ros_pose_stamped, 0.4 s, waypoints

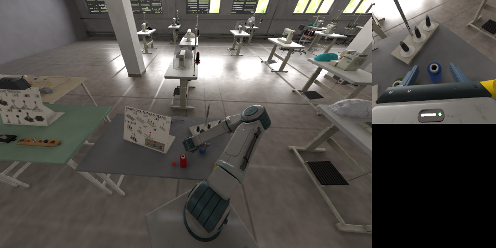R 436 -253 147, 32 -68 -66, -91 -42 0, 79. Base. Head -27 44. Camera -4 113 867, 64 -33 -70, -46 -89 0
pose: {position: {x: 0.4358, y: -0.2531, z: 0.1465}, orientation: {x: 0.767, y: -0.490, z: 0.350, w: 0.221}}
gripper: {position: 0.0792}
base: {forward: 0.0000, left: 0.0000, turn_left: 0.000}
head: {pan: -0.473, tilt: 0.770}

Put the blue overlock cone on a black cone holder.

pose: {position: {x: 0.4455, y: -0.2734, z: 0.0770}, orientation: {x: 0.768, y: -0.489, z: 0.350, w: 0.221}}
base: {forward: -0.0002, left: 0.0000, turn_left: 0.000}
head: {pan: -0.472, tilt: 0.770}
